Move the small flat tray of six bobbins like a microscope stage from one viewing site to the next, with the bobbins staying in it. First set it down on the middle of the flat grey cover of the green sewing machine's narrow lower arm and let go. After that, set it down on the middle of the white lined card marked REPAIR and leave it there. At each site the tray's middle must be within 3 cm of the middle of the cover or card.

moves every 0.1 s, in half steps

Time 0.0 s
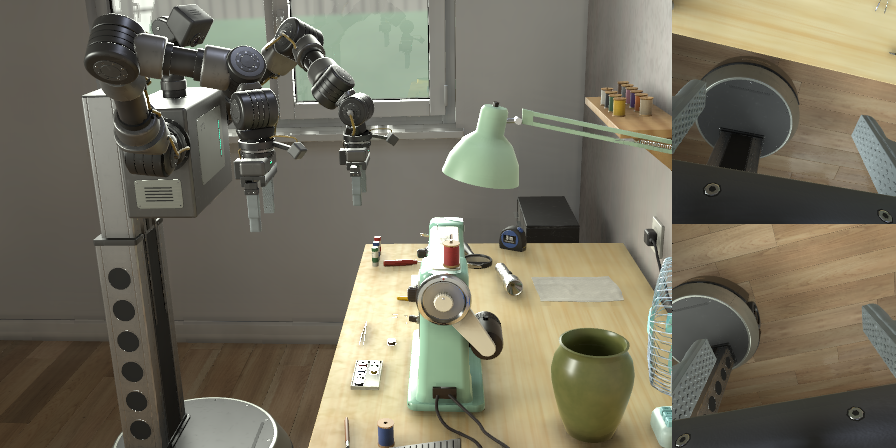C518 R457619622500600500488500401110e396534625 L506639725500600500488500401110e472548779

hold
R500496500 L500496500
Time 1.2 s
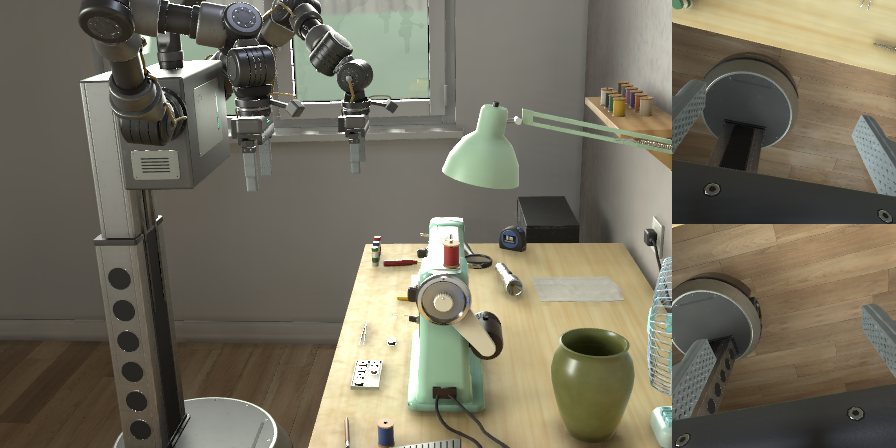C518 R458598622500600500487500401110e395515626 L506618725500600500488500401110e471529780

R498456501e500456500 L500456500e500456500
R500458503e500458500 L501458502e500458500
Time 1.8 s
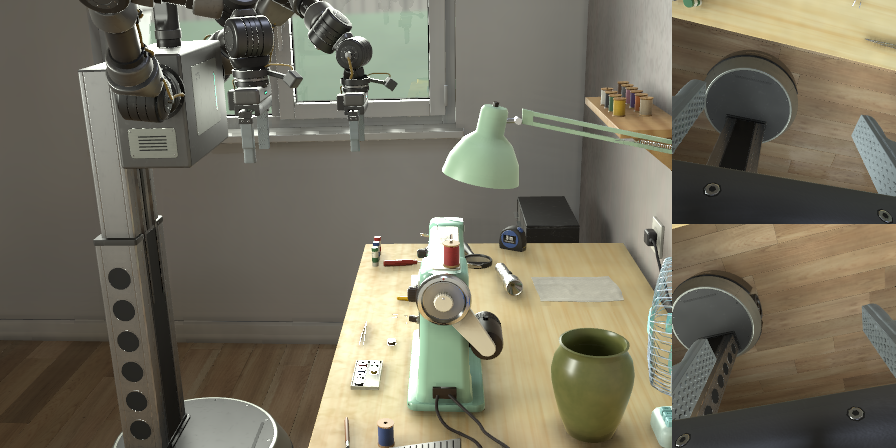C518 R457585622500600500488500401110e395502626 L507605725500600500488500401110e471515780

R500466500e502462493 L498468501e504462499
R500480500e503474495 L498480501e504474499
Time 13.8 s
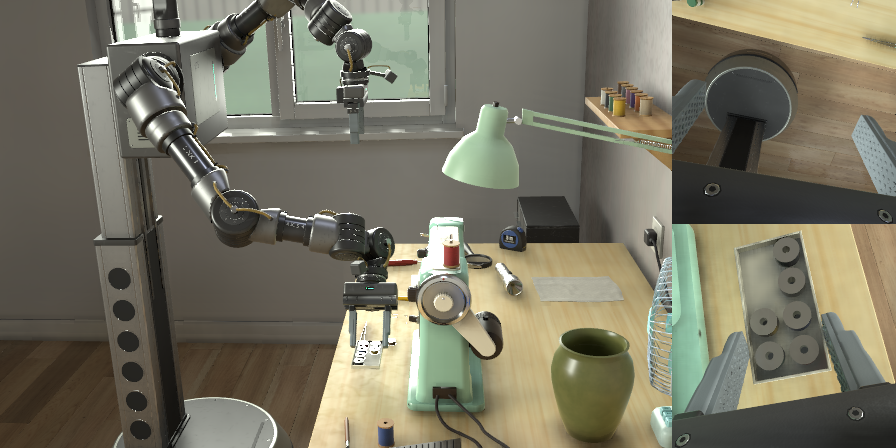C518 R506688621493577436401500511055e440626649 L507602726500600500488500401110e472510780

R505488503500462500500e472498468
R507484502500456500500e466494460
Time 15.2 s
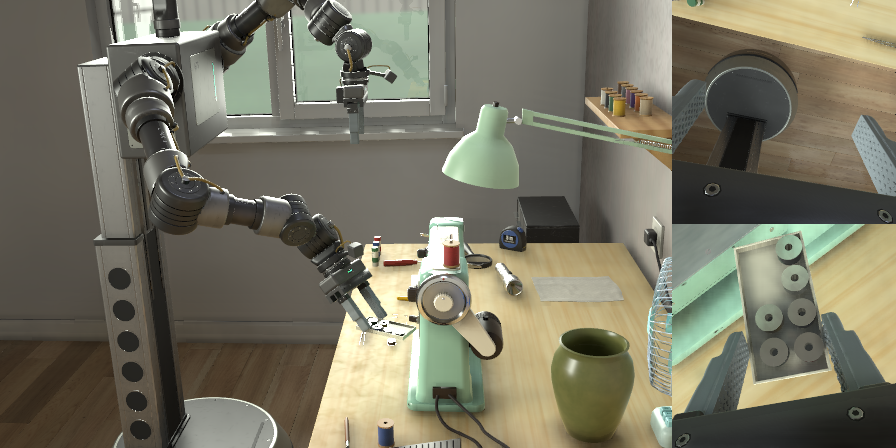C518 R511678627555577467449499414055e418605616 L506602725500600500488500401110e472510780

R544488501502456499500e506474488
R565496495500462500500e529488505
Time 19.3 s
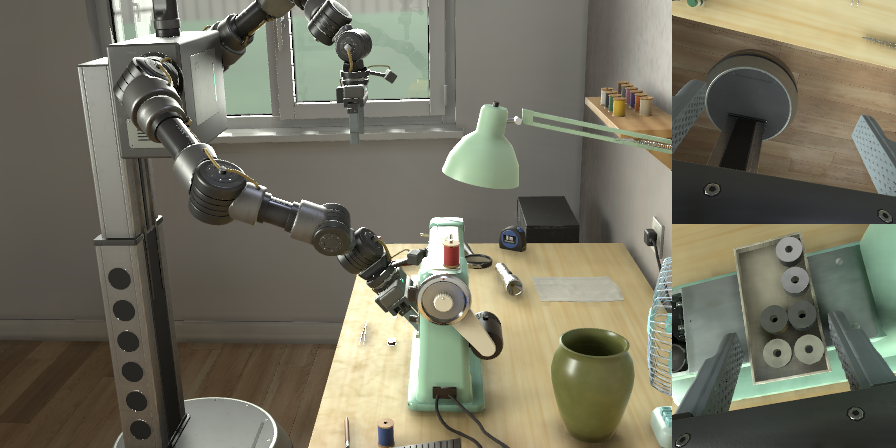C518 R539681623564577492487500401057e436604625 L506602726500600500488500401110e472510780

hold
hold
hold
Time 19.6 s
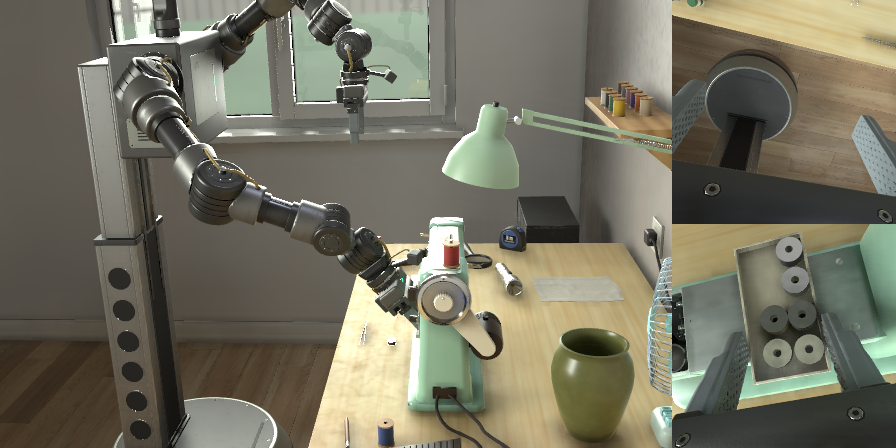C518 R539681623564577492487500401055e436604625 L506602726500600500488500401110e472510780

R498490501
R500480500
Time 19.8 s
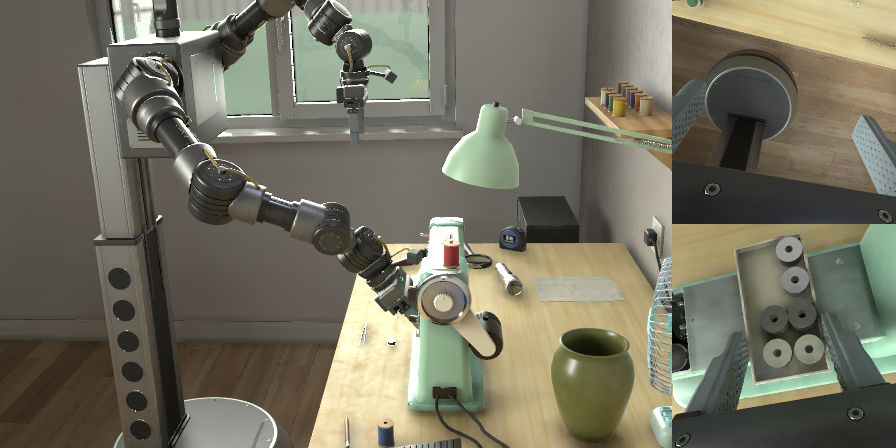C518 R539680623564577492487500401055e436604625 L507602726500600500488500401110e472510780

R500474500
R501476502
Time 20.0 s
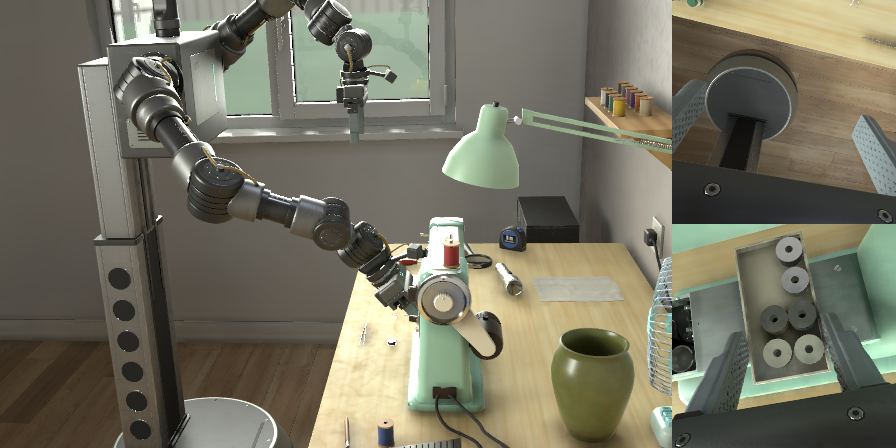C518 R539677623564577492487500401055e435603624 L506602725500600500488500401110e472510780

hold
R500494500
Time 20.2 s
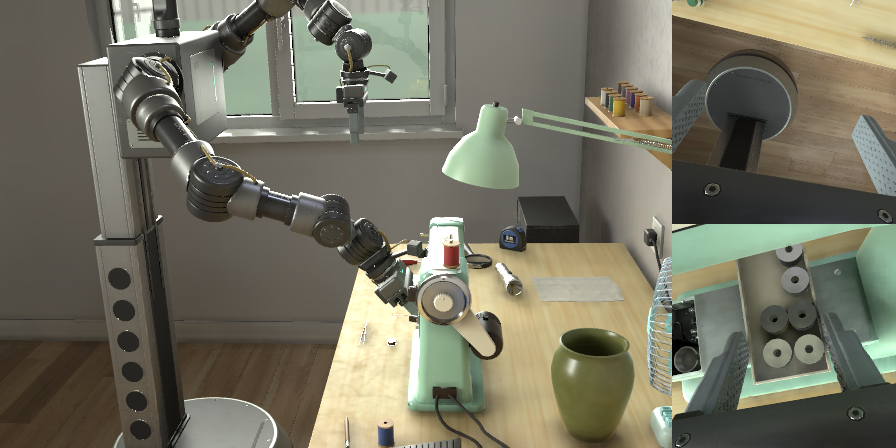C518 R539676623564577492487500401055e435602623 L506602726500600500488500401110e472510780

hold
hold
R484498502500498500500
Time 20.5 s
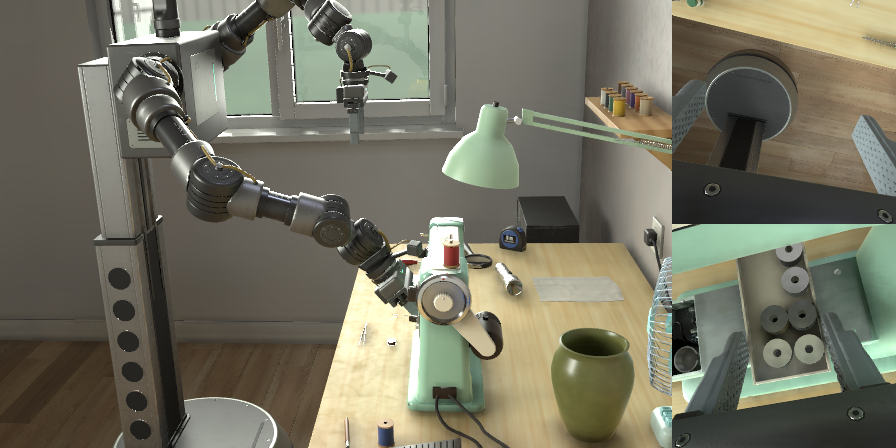C518 R539676623564577492487500401055e435602623 L506602725500600500488500401110e472510780

R465498504500494500500
R440500504500490500500e447486462
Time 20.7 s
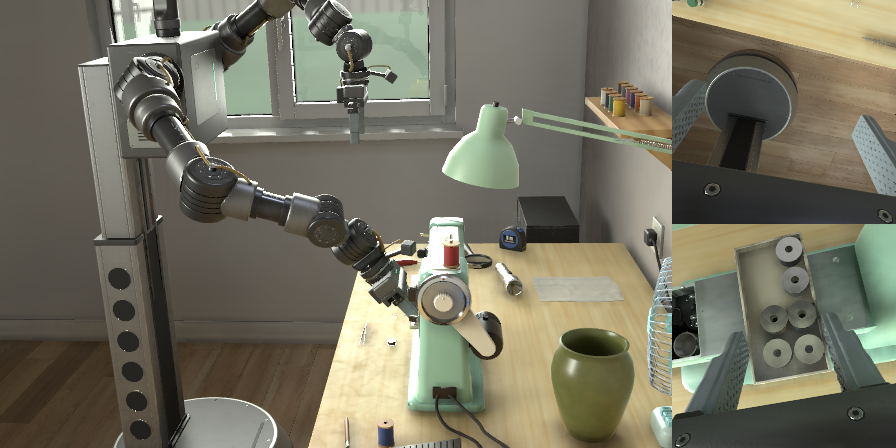C518 R536676624564577493489500401055e432602621 L507602726500600500488500401110e472510780

R419500508500486500500e431480455
R405500509500484500500e420478454
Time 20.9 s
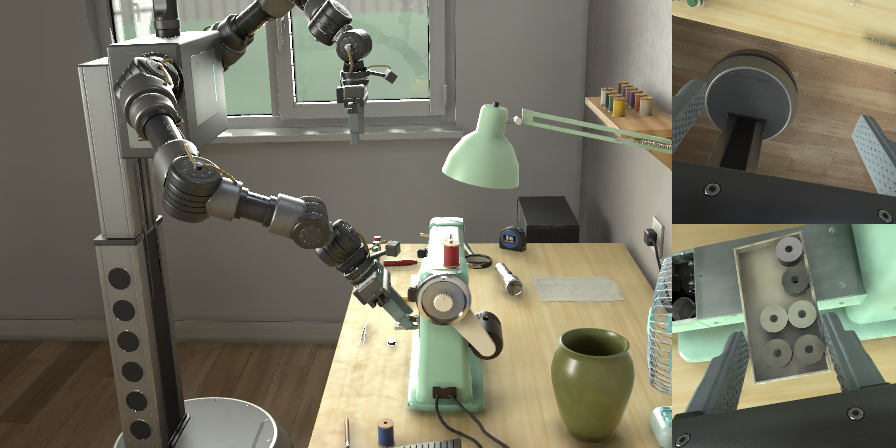C518 R528676624564577495493500400055e425600617 L507602726500600500488500401110e472510780

R402500514502484499500e418476458
R413504535502484499500
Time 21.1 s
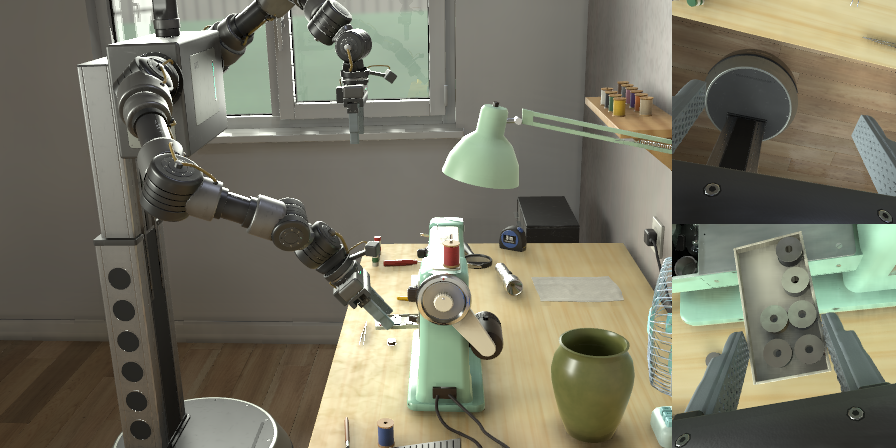C518 R515676626564577500500500400055e417597612 L506602725500600500488500401110e472510780

R431508564500484500500
R475512591500488500500
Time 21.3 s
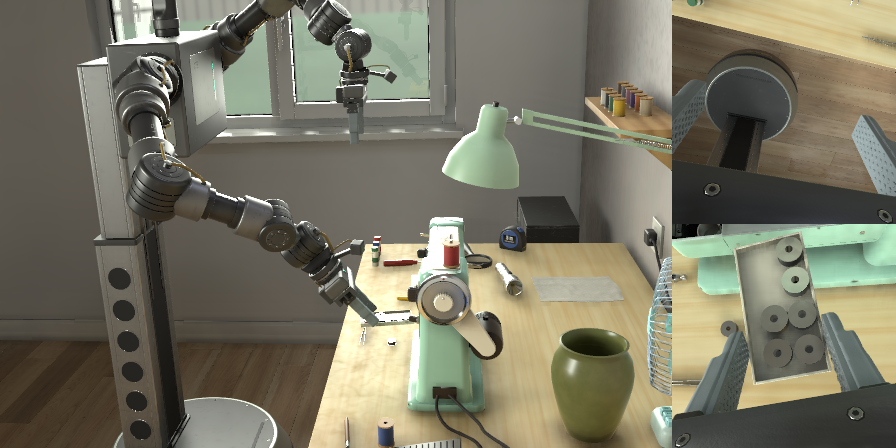C518 R509677634564577503506500400055e412596610 L506602725500600500488500401110e472510780

R515512610
R541512620
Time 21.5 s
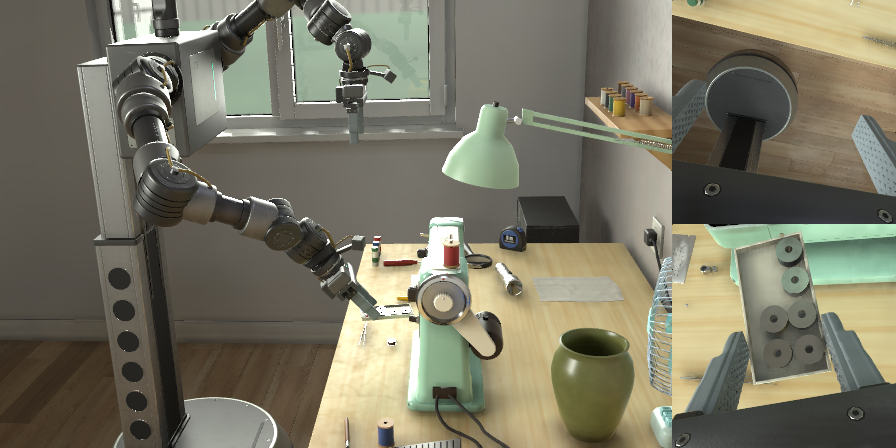C518 R512678645565576505507500400055e414600612 L506602725500600500488500401110e472510780

R546512619e566546548
R544512618e568542554
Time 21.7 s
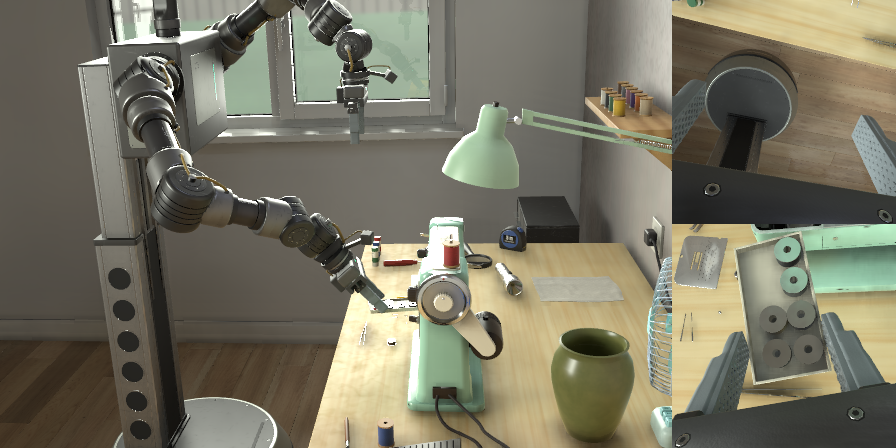C518 R517680657564576504507500400055e420605617 L507602726500600500488500401110e472510780

R543510616
R542510617
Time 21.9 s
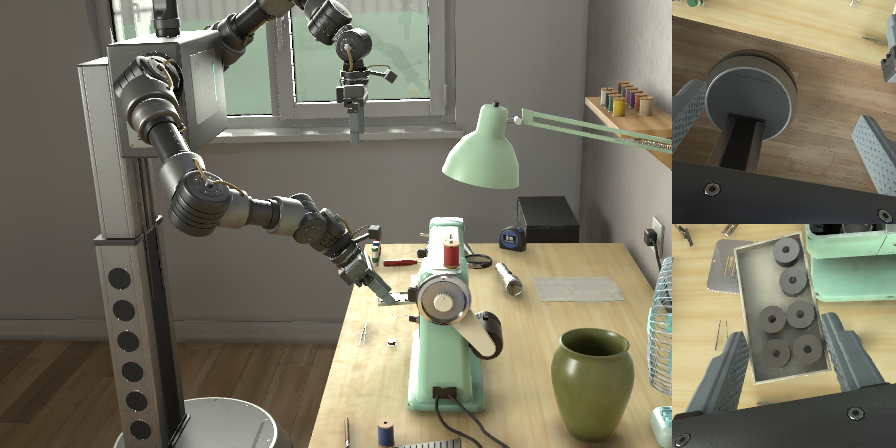C518 R521681669564576504507500400055e427609623 L506602725500600500488500401110e472510779

R543512619
R544512618e566536578
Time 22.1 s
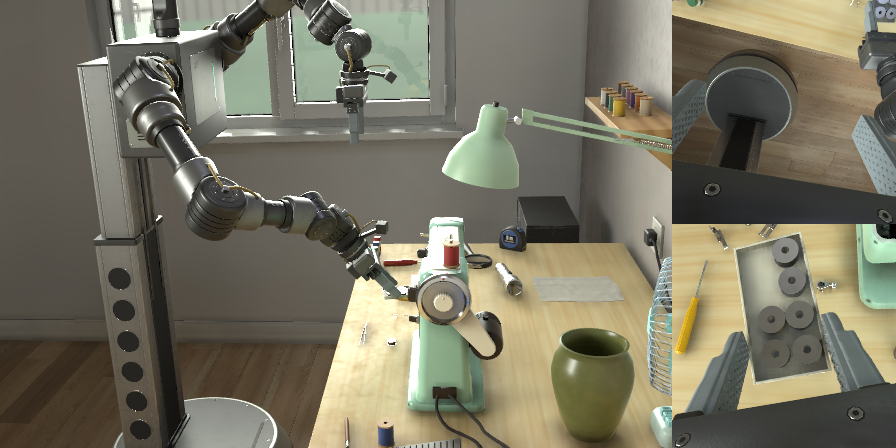C518 R526682681564576504507500400055e433614631 L506602725500600500488500401110e472510779

R545512615e567530582
R543510616e564528587
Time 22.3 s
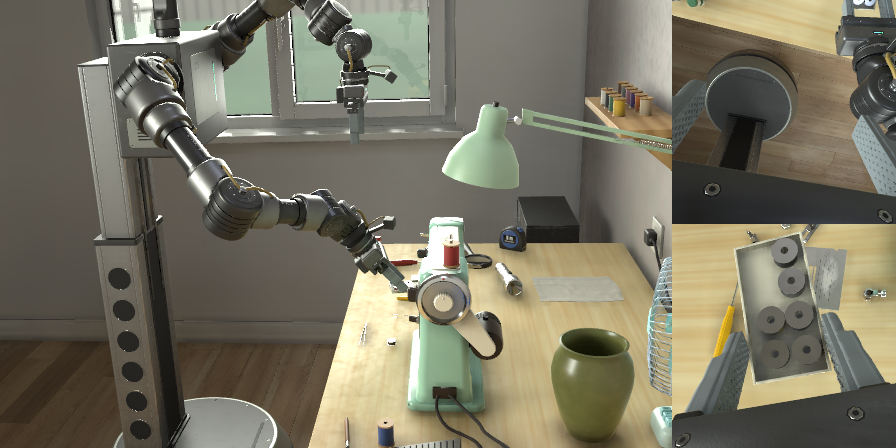C518 R531684693564577504507500400055e440617639 L507602726500600500488500401110e472510779

R542512617e559526594
R542508615e555520599
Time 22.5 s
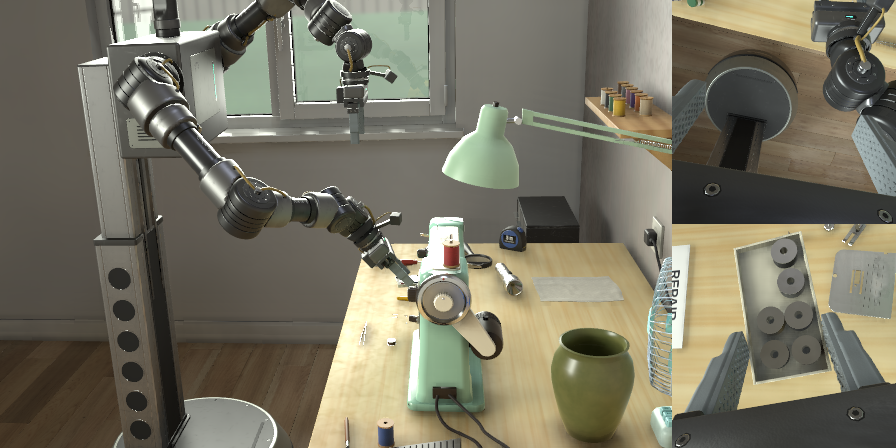C518 R535685705564576504507500400055e447620648 L506602726500600500488500401110e472510779

R543510619e555516605
R542512617e550510608
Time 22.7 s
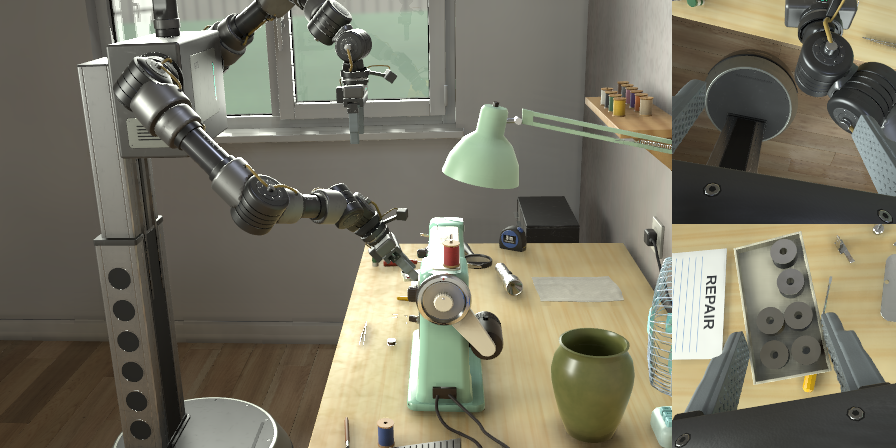C518 R540686717564577504507500400055e452621659 L506602726500600500488500401110e472510779

R542514615e545504612
R538520603e537500608
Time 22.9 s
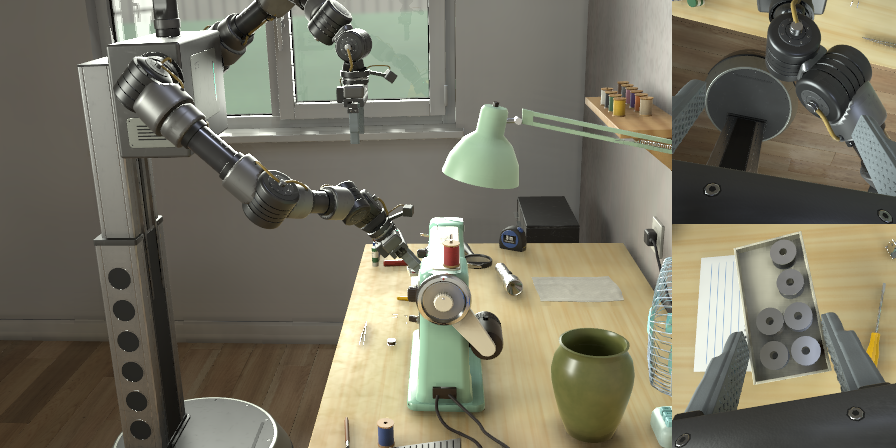C518 R544688728564577504507500400055e457622670 L507602726500600500488500401110e472510779

R531530588
R523540561
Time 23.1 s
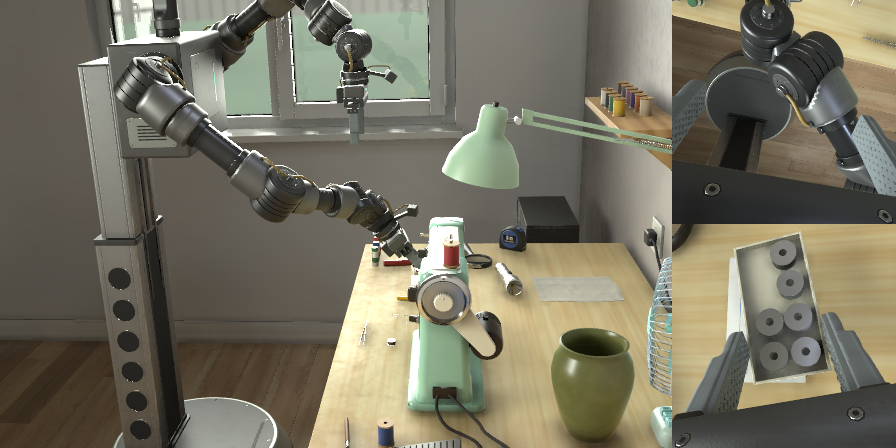C518 R547690735564577504507500400055e460622681 L506602726500600500488500401110e472510779

R514546540
R508542519
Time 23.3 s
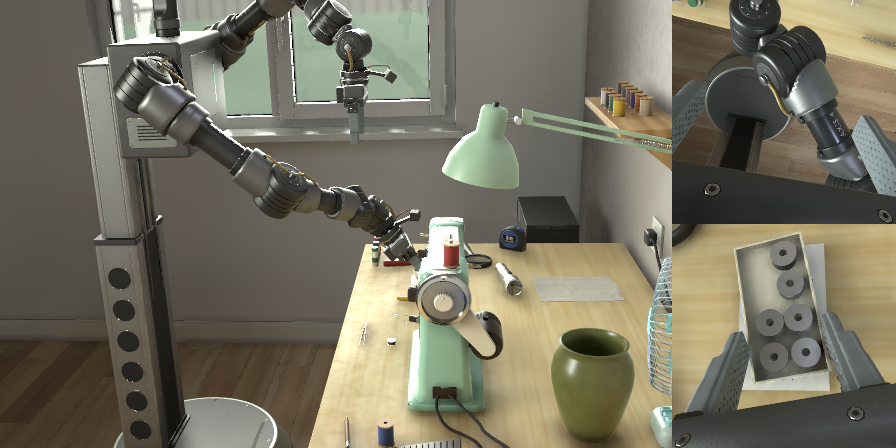C518 R549696740564577504507500400055e461622689 L506602726500600500488500401110e472510779

R503532508
R503518500
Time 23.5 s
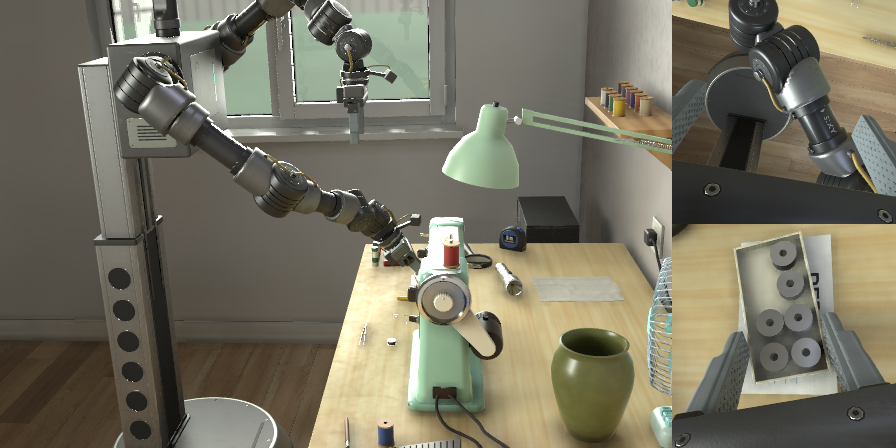C518 R549699741564576504507500400055e461623693 L506602726500600500488500401110e472510779

hold
hold
hold
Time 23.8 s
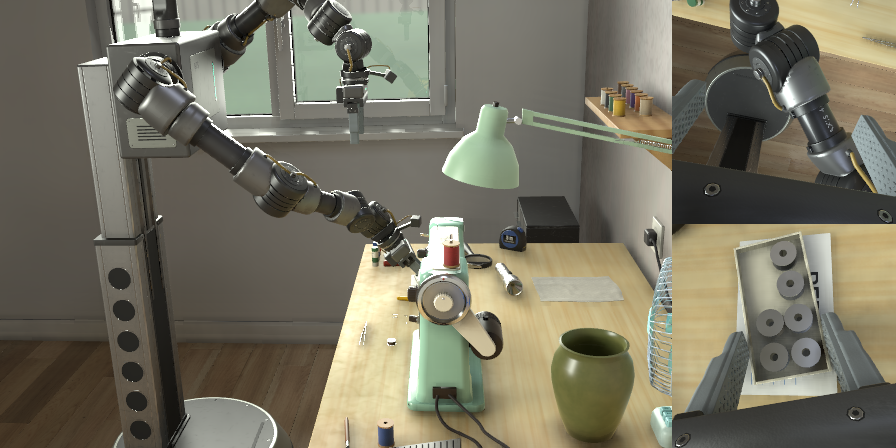C518 R549699741564576504507500400055e461623694 L506602726500600500488500401110e472510779

R500502500500500500523
hold
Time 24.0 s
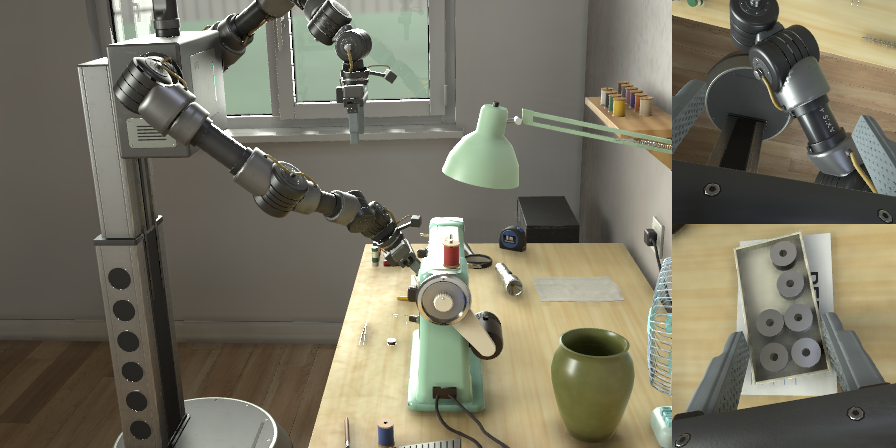C518 R549699741564576504507500400058e461623694 L506602726500600500488500401110e472510780

hold
hold
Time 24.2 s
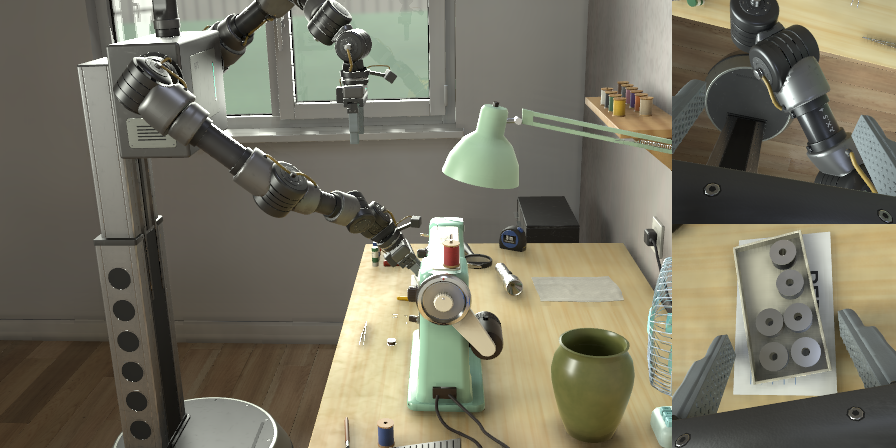C518 R549700741564576504507500400078e461623694 L506602726500600500488500401110e472510780

hold
hold
R497492500
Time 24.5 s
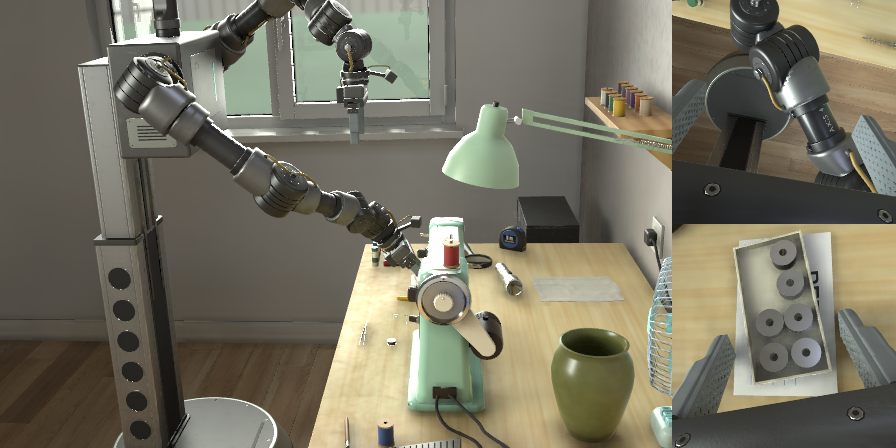C518 R549700741564576504507500400078e461623694 L507602726500600500488500401110e472510780

R492478499
R478464497500500500507
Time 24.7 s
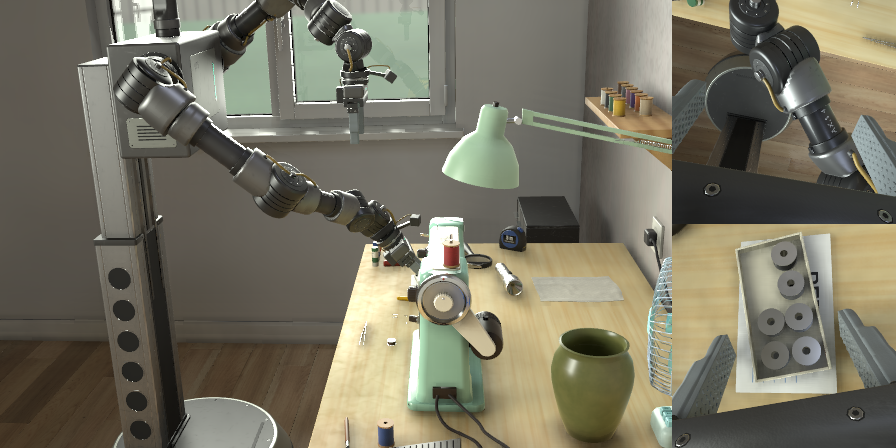C518 R548698741564576504507500400078e460623692 L506602726500600500488500401110e472510780

R459450497e492502438
R441444496500500500519
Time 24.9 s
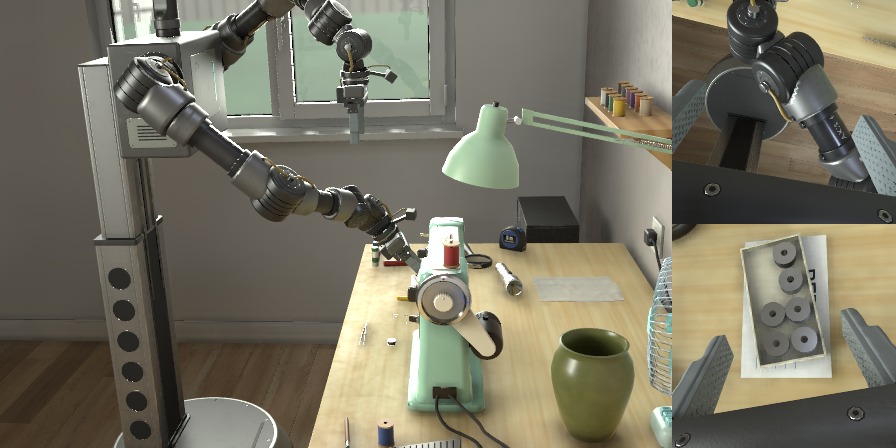C518 R546695740564576504507500400081e459623686 L507602726500600500488500401110e472510780

R424438494
R417444494500500500513
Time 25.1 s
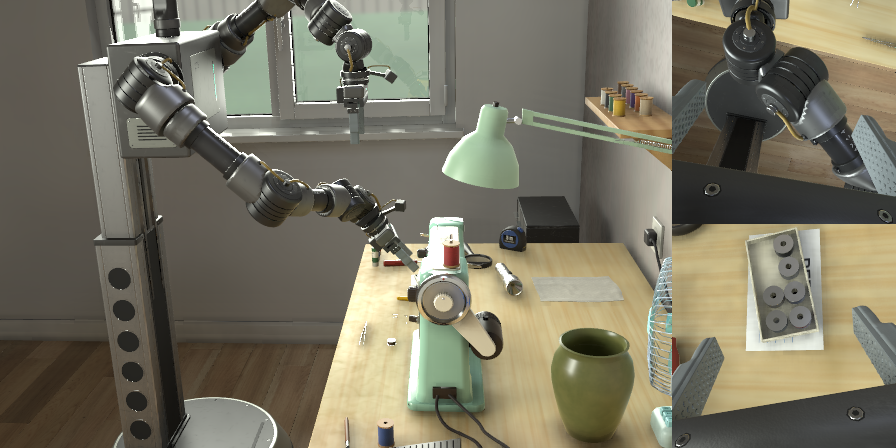C518 R537687740564576504507500400097e457625678 L506602726500600500488500401110e472510780

R421448493
R438462495
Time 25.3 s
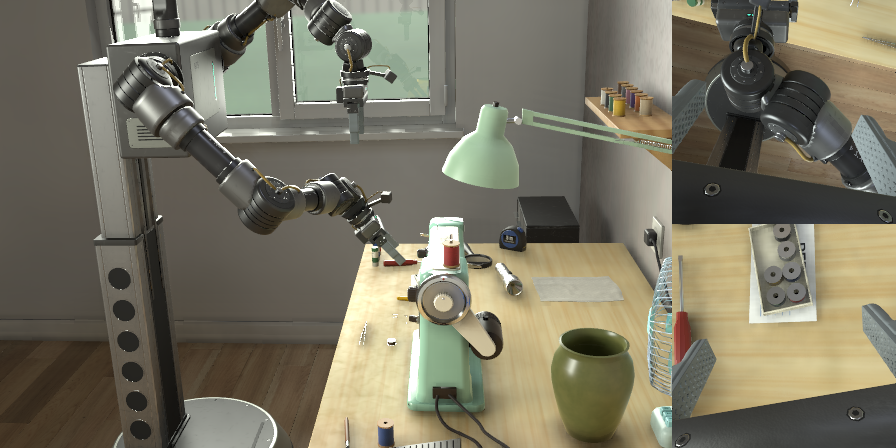C518 R529681739565576505507500400110e453627673 L506602726500600500488500401110e472510780

R456474496e482512484
R476486499e491506495
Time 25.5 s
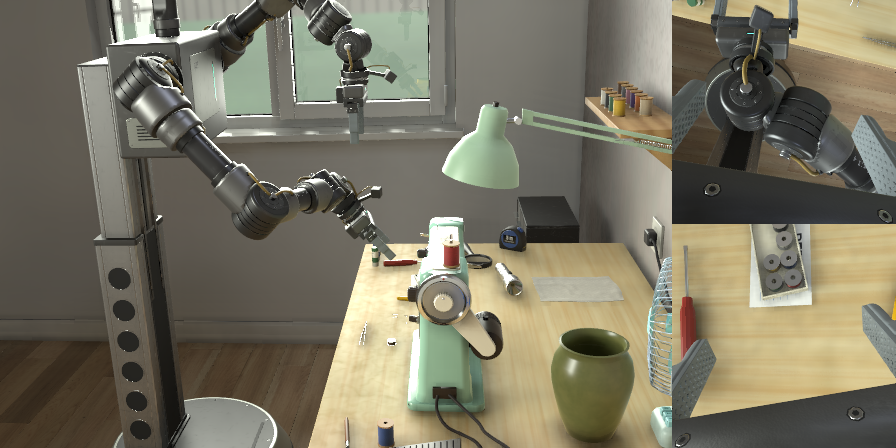C518 R524678739565576505507500400110e451628670 L506602726500600500488500401110e472510780

Re497502500
hold
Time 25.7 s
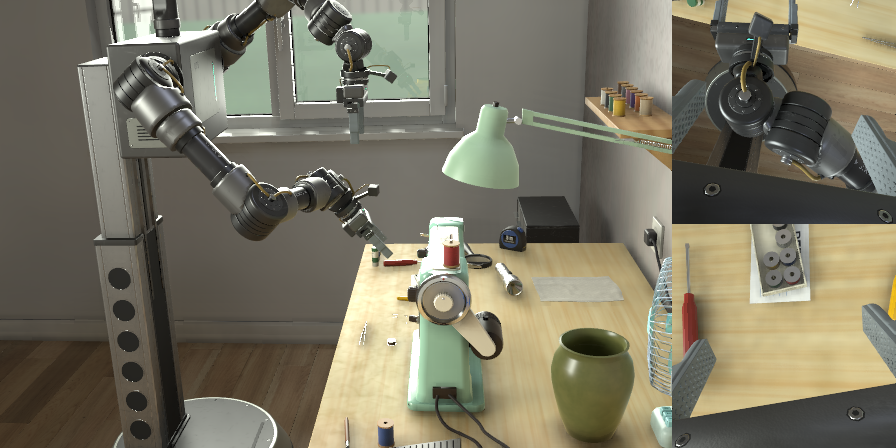C518 R523677739565576504507500400110e450629670 L506602726500600500488500401110e472510780

R498500501
R498500501
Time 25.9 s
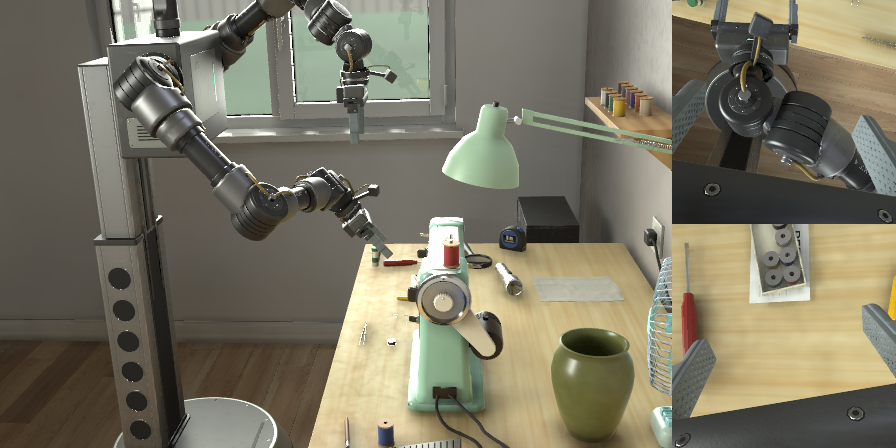C518 R523677739565576504507500400110e450629670 L506602726500600500488500401110e472510780

hold
hold
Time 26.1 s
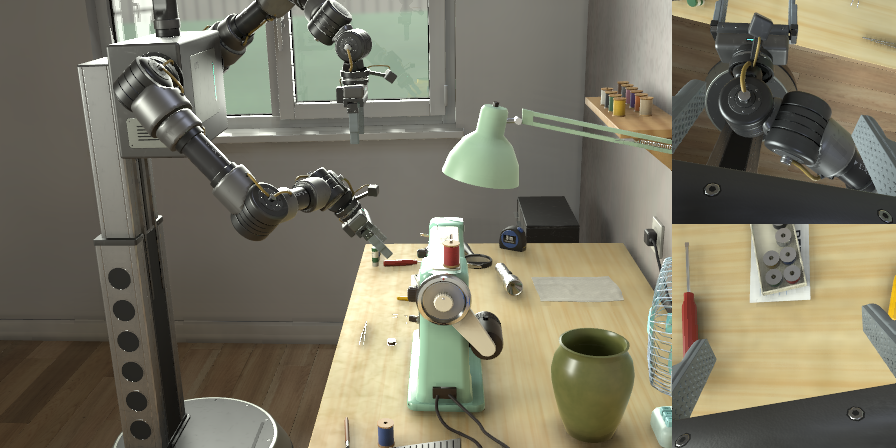C518 R523677739565576504507500400110e450629670 L506602726500600500488500401110e472510780

hold
hold
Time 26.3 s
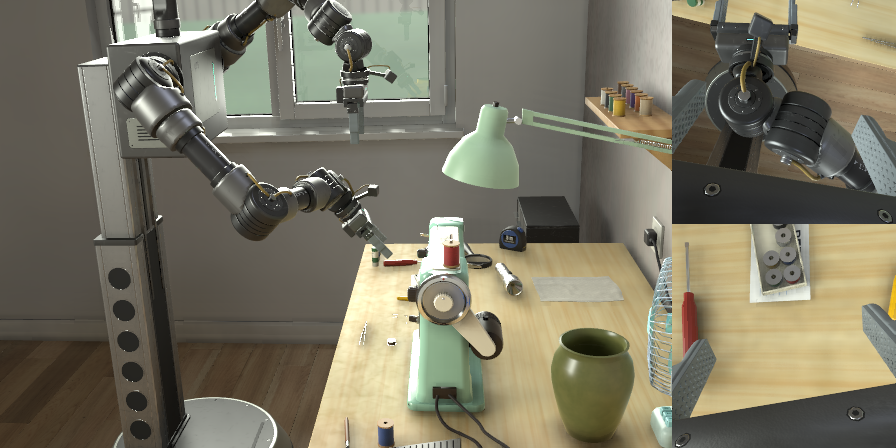C518 R523677739565576504507500400110e450629670 L506602726500600500488500401110e472510780

hold
hold
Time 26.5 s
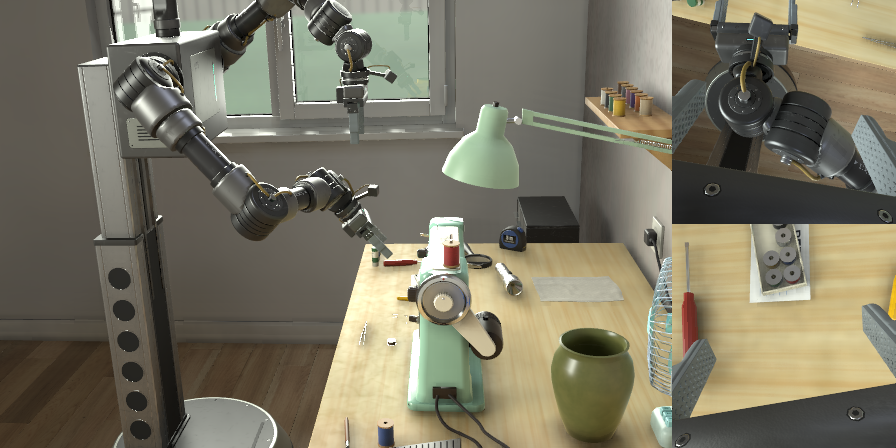C518 R523677739565576504507500400110e450629670 L506602726500600500488500401110e472510780

done
